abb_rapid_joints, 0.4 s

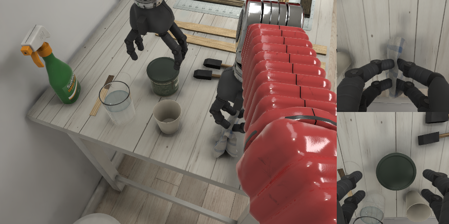R joints 104 11 -108 28 -72 88 16, 727 -217 123, 0 0 -100, -100 0 0, 97, tips 18 -57 147, 18 56 147, -18 57 147, -18 -57 147. L joints 110 -3 -107 79 -78 75 -104, 509 -110 96, 6 0 -100, -100 5 -6, 0, tips 19 9 144, 18 -5 143, -18 -7 143, -18 7 144. Torso joints 332. Camera 495 198 561, 27 -50 -82, -93 -37 -8
T_ROB_R: MoveAbsJ [103.8,10.8,-108.3,28.5,-72.1,87.6,16.2], vmax, fine, tool0;
T_ROB_R: g_MoveTo 97.0;
T_ROB_R: Set_thumb [18.4,-56.8,147.1];
T_ROB_R: Set_index [18.4,56.2,147.0];
T_ROB_R: Set_middle [-18.4,57.0,147.0];
T_ROB_R: Set_ring [-18.4,-56.9,147.0];
T_ROB_L: MoveAbsJ [110.0,-2.7,-106.6,79.3,-77.6,75.1,-103.9], vmax, fine, tool0;
T_ROB_L: g_MoveTo 0.0;
T_ROB_L: Set_thumb [18.7,9.3,144.2];
T_ROB_L: Set_index [18.4,-4.8,142.6];
T_ROB_L: Set_middle [-18.4,-6.7,143.5];
T_ROB_L: Set_ring [-18.4,7.1,143.9];
Set_torso [332.0];

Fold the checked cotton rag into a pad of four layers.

T_ROB_R: MoveAbsJ [103.8,10.8,-108.3,28.5,-72.1,87.6,16.3], vmax, fine, tool0;
T_ROB_R: g_MoveTo 97.5;
T_ROB_R: Set_thumb [18.4,-57.0,147.1];
T_ROB_R: Set_index [18.4,56.6,147.0];
T_ROB_R: Set_middle [-18.4,57.4,147.0];
T_ROB_R: Set_ring [-18.4,-57.3,146.9];
T_ROB_L: MoveAbsJ [117.1,-2.2,-111.2,96.2,-93.3,68.0,-83.5], vmax, fine, tool0;
T_ROB_L: Set_thumb [18.5,-18.0,126.8];
T_ROB_L: Set_index [18.4,29.6,117.1];
T_ROB_L: Set_middle [-18.4,28.9,116.9];
T_ROB_L: Set_ring [-18.4,-30.0,115.7];
